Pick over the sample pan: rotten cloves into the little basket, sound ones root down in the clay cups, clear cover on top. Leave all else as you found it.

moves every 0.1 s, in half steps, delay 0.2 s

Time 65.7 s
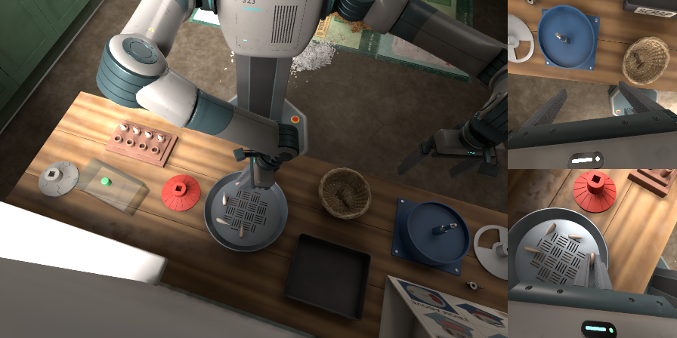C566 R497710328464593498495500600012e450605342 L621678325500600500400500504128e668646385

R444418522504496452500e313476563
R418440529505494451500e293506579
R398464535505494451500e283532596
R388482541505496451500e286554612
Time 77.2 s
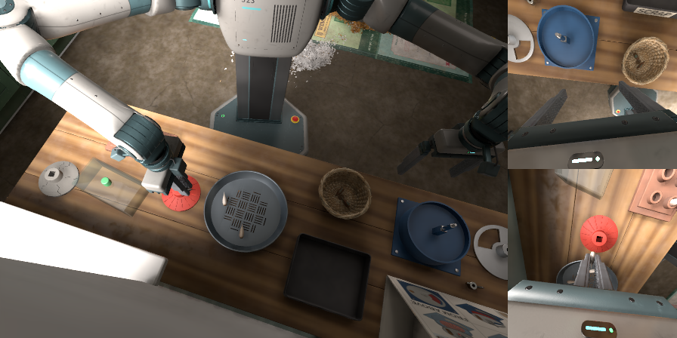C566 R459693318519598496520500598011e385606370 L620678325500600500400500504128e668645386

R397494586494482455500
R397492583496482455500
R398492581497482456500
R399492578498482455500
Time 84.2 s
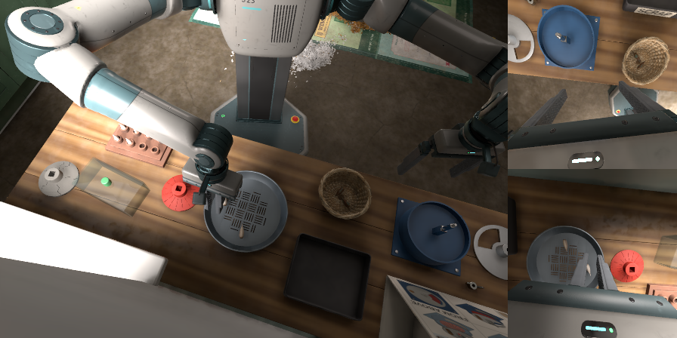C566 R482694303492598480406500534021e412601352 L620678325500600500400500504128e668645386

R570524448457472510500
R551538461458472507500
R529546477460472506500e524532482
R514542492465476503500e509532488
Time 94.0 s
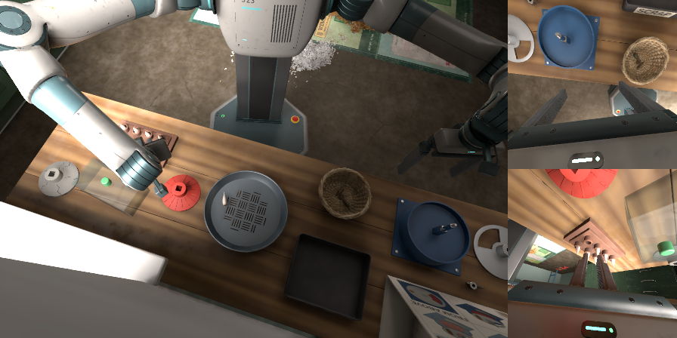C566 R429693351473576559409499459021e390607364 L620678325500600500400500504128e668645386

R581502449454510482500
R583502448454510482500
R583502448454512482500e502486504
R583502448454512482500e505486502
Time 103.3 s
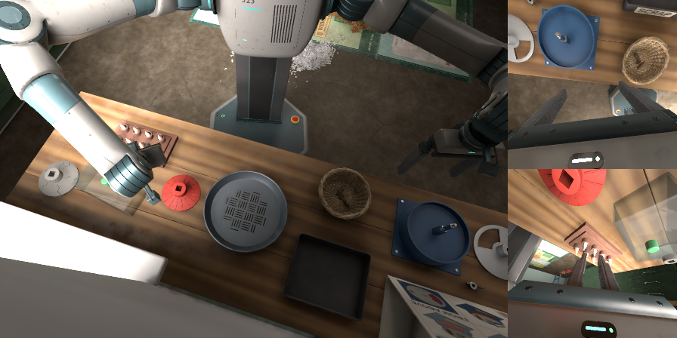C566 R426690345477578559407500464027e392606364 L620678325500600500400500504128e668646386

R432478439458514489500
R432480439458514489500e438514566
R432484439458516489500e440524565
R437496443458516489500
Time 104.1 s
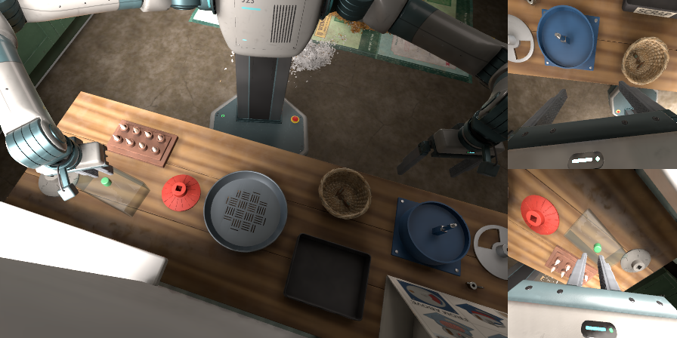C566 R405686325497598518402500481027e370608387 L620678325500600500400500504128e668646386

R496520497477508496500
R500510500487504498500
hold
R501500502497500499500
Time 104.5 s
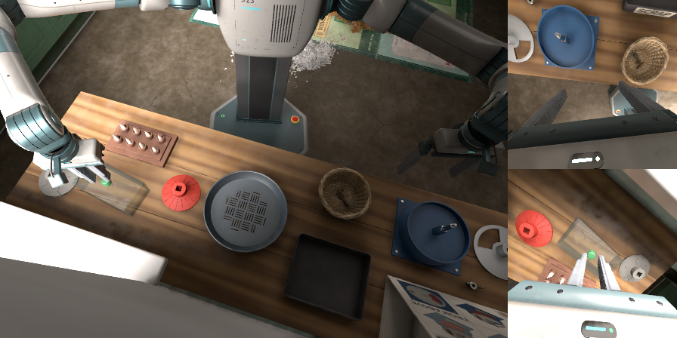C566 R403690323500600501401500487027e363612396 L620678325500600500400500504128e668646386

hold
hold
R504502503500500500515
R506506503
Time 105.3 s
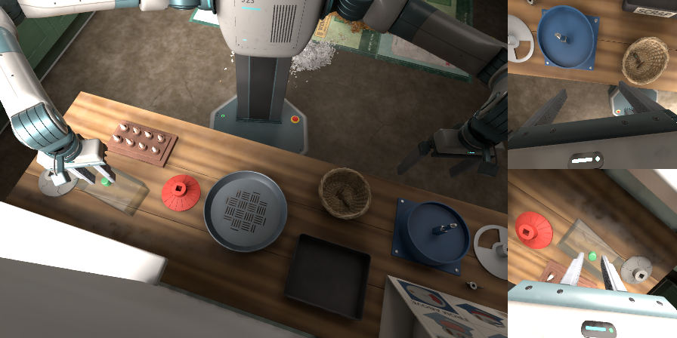C566 R404692323500600500401500487042e362613397 L620678325500600500400500504128e668646386

R500522504
R499516503
R501508502
hold
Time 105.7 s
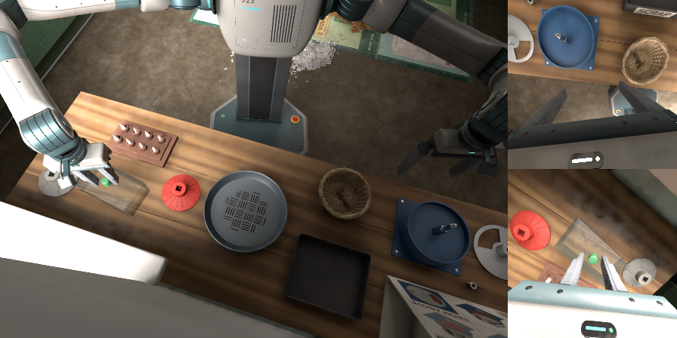C566 R404697323500600500401500487042e362615396 L620678325500600500400500504128e668646386

hold
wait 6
R501498502500500500472
hold
hold
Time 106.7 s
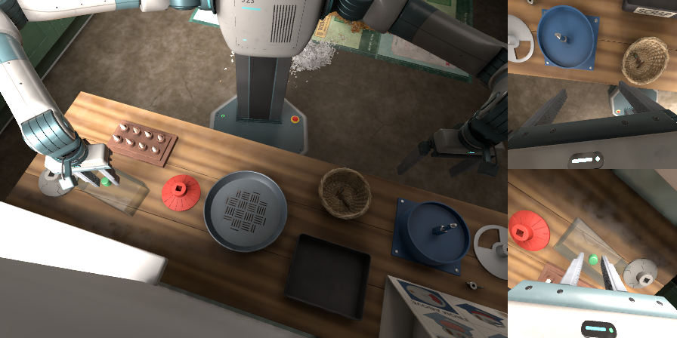C566 R404698323500600500401500487042e362615396 L620678325500600500400500504128e668646386

R501498502
R501490502
R501476502
R501454502498498501490e504478500
R503432501
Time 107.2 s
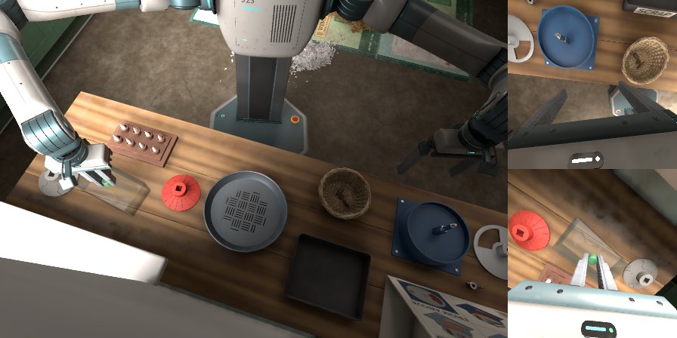C566 R404697323500600500401500487021e362615396 L620678325500600500400500504128e668646386

R504414507500496500500
R507402517500494500500
R513410541500492500500
R522432570500490500500e486482542
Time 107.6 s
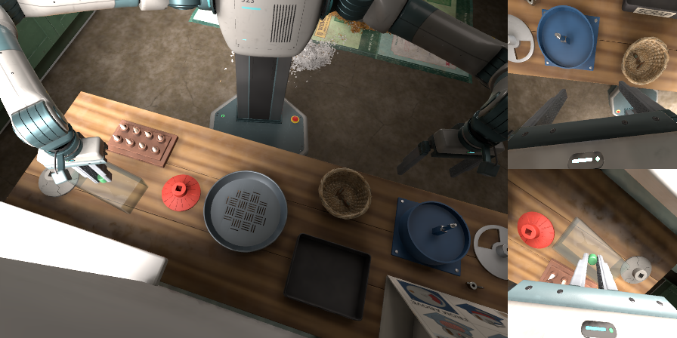C566 R405688323500600499401500486021e363612397 L620678325500600500400500504128e668645386

R529458596500490500500
R534480609502490499500
R537492614502490499500
R538496616502490499500
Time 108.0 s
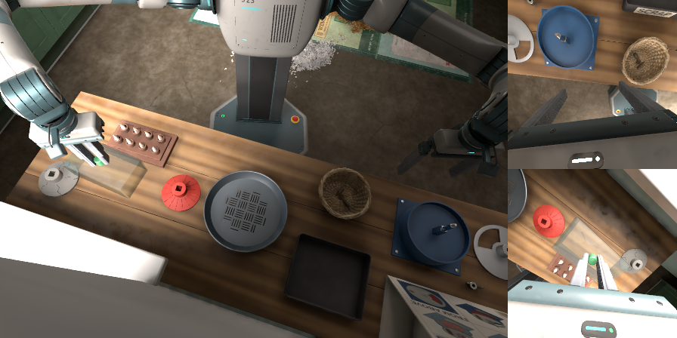C566 R408676332500600498402499481021e360609404 L620678325500600500400500504128e668645386

R535504613502490499500e479518553
R532516605502492499500
R526534589502494499500
R519552565502496499500
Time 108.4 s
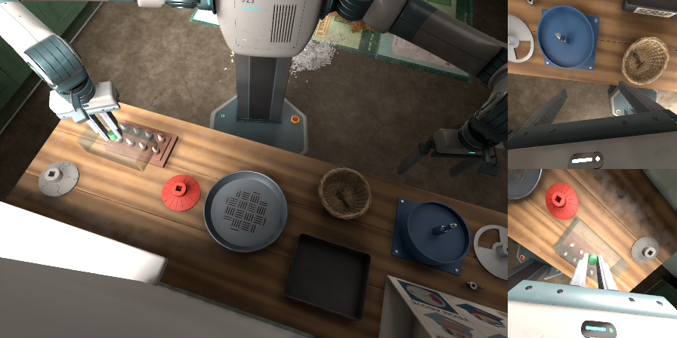C566 R414676350500600498403499476021e356612414 L620678325500600500400500504128e668645386

R511560542
R505556522502498499500
R501544511
R501528506
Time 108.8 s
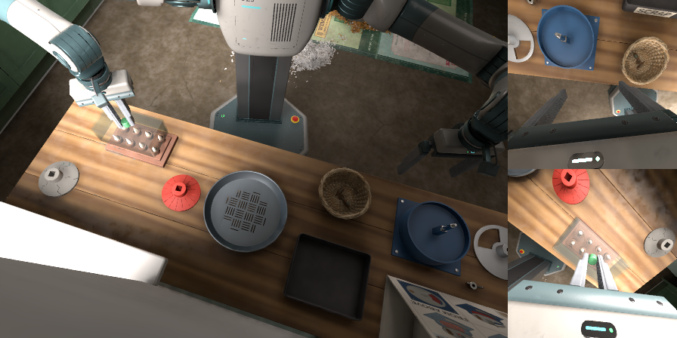C566 R417683362500600499404500473021e353617419 L620678325500600500400500504128e668645386

R502516504
hold
hold
hold
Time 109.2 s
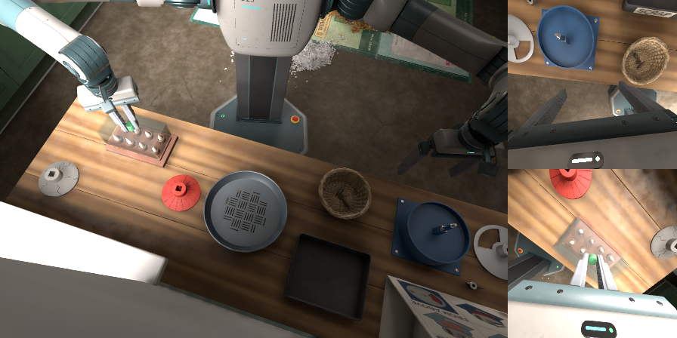C566 R417689363500600499404500472021e353619420 L620678325500600500400500504128e668645386

hold
R500500500
R502504499
R502510499
R502514499
R501516502
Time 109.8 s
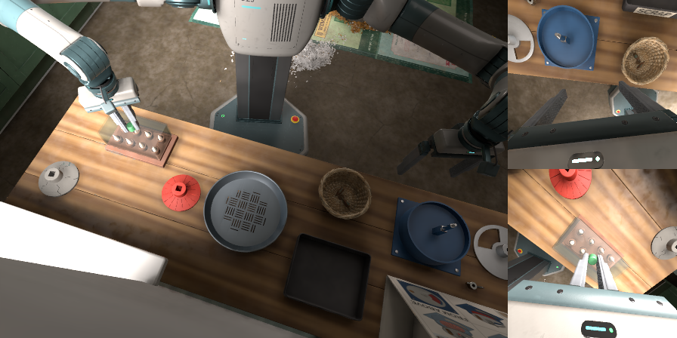C566 R417690363500600499404500472021e353619419 L620678325500600500400500504128e668645386

R502516504
R502514504
R501512502
R501506502
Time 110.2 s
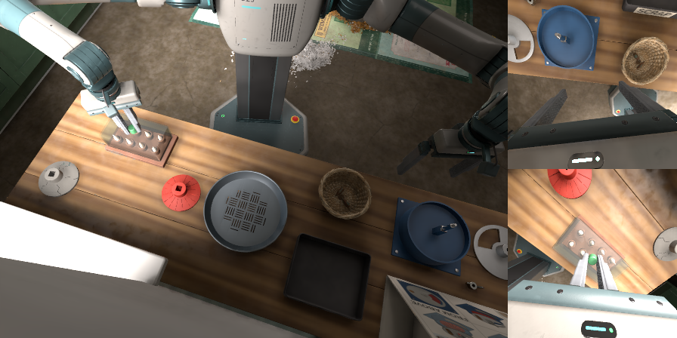C566 R418692363500600499404500472021e353620419 L620678325500600500400500504128e668645386

hold
hold
R501504502500500500531
hold
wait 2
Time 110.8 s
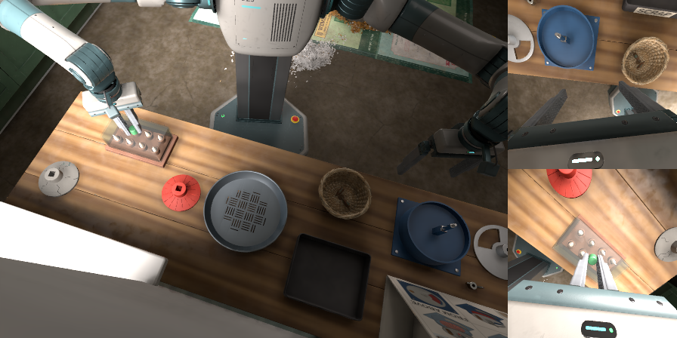C566 R418694363500600499404500472021e353620418 L620678325500600500400500504128e668645386

hold
hold
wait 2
R501488502
R501470502
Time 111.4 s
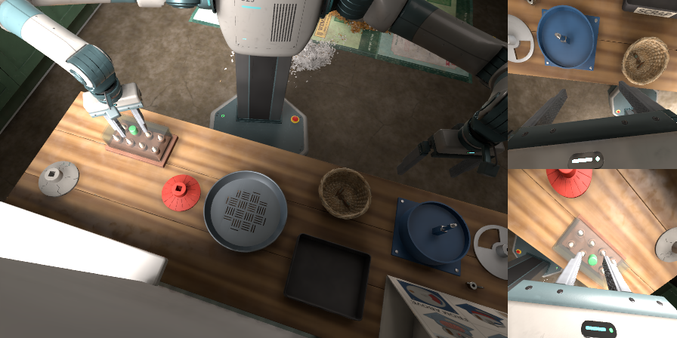C566 R418694363500600499404500472052e353620418 L620678325500600500400500504128e668645386

R504448498e505476497
R509430495e509466491
R519418492e514454479
R530412488e519448469
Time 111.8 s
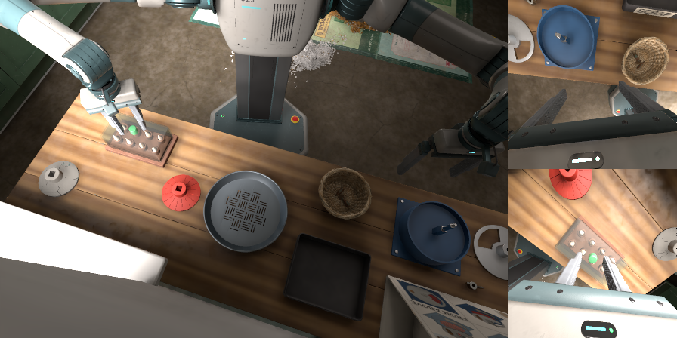C566 R418689363500600499404500472052e353619418 L620678325500600500400500504128e668645386

R537414484e524442460
R544420481
R544432481
R539446483
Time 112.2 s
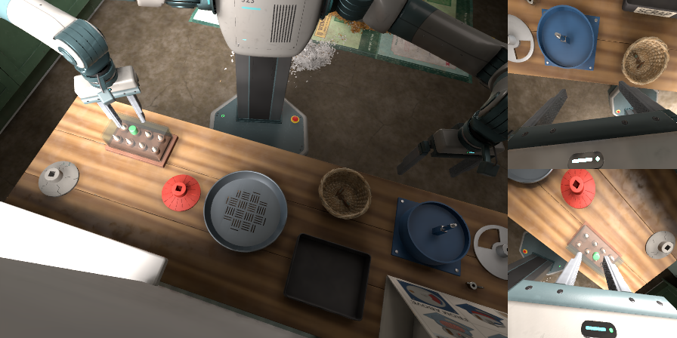C566 R423676360500600499404500472052e356612415 L620678325500600500400500504128e668646385

R528464489
R516478496
hold
hold
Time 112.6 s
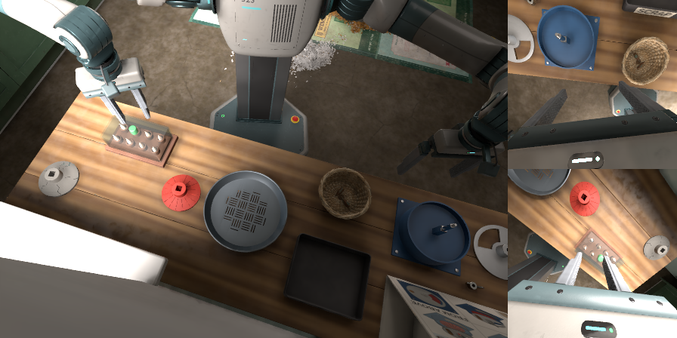C566 R429667357500600499404500472052e360604408 L620678325500600500400500504128e668645386

hold
hold
hold
hold
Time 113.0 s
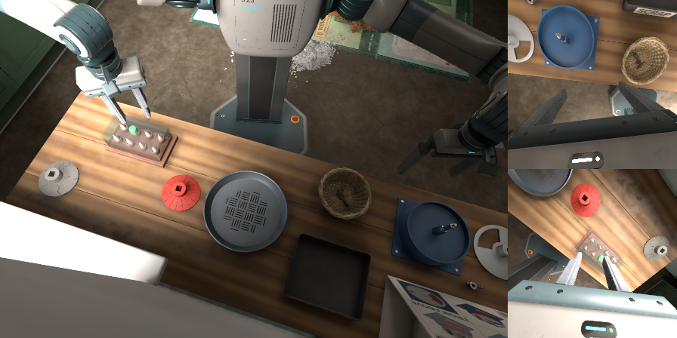C566 R429667357500600499404500472052e360603408 L620678325500600500400500504128e668645386

hold
hold
hold
hold
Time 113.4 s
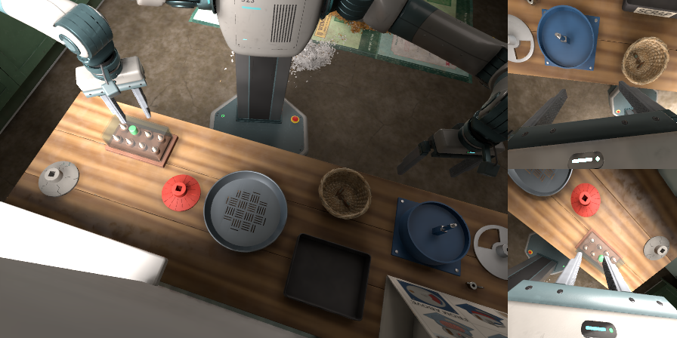C566 R429667357500600499404500472052e360603408 L620678325500600500400500504128e668645386

done
